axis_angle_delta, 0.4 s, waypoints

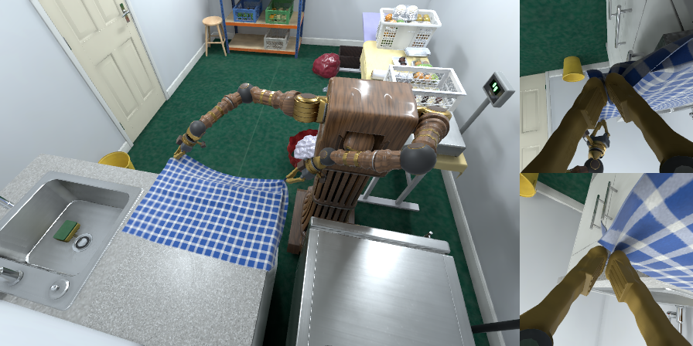R 216 -829 932, 23 -63 -74, 94 35 0, 2. L 250 -261 935, 11 -66 -74, 99 17 0, 2. Camera 876 -213 1796, -58 -17 -79, -23 97 -4

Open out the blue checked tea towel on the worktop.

right position: 1.9 0.0 -6.3; gripper: 2.1
left position: 1.1 0.0 -4.7; rotation: -0.10 -0.58 0.81 0.3; gripper: 2.1
